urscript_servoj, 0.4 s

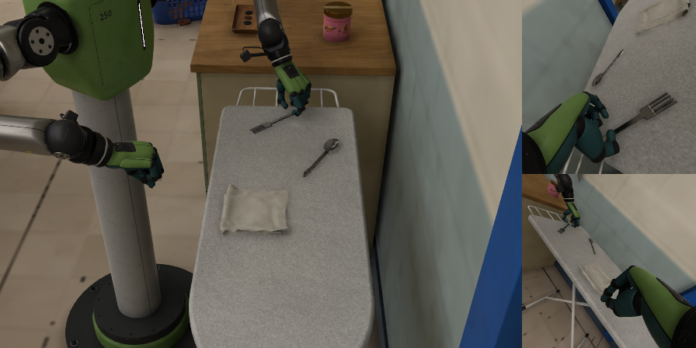R joints 21 94 -31 126 118 -34 -39, 411 -273 1041, 14 21 -97, 55 80 25, 0, tips 10 47 122, 22 47 123, 6 44 68, -10 41 61, -22 40 55. L joints 56 83 -85 129 41 -41 45, 415 297 898, 1 0 -100, -94 34 -1, 12, tips 17 -28 106, 17 -67 107, 7 -43 74, -10 -40 66, -22 -39 60. Camera 1206 -1059 1924, -43 65 -62, 84 54 -1
servoj([0.3700, 1.6397, -0.5349, 2.2006, 2.0594, -0.6007, -0.6801]) # right
rq_move(255) # right
set_thumb([0.010, 0.047, 0.122]) # right
set_index([0.022, 0.047, 0.123]) # right
set_middle([0.006, 0.044, 0.068]) # right
set_ring([-0.010, 0.041, 0.061]) # right
set_little([-0.022, 0.040, 0.055]) # right
servoj([0.9817, 1.4413, -1.4757, 2.2449, 0.7160, -0.7158, 0.7879]) # left
rq_move(222) # left
set_thumb([0.017, -0.028, 0.106]) # left
set_index([0.017, -0.067, 0.107]) # left
set_middle([0.007, -0.043, 0.074]) # left
set_ring([-0.010, -0.040, 0.066]) # left
set_little([-0.022, -0.039, 0.060]) # left

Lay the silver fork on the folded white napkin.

set_thumb([0.011, 0.046, 0.123]) # right
set_index([0.022, 0.048, 0.124]) # right
set_little([-0.021, 0.040, 0.055]) # right
servoj([0.9456, 1.3947, -1.4700, 2.3346, 0.5913, -0.8137, 0.9239]) # left
rq_move(221) # left
set_thumb([0.017, -0.027, 0.106]) # left
set_middle([0.006, -0.043, 0.074]) # left
set_ring([-0.011, -0.040, 0.066]) # left
set_little([-0.021, -0.039, 0.060]) # left
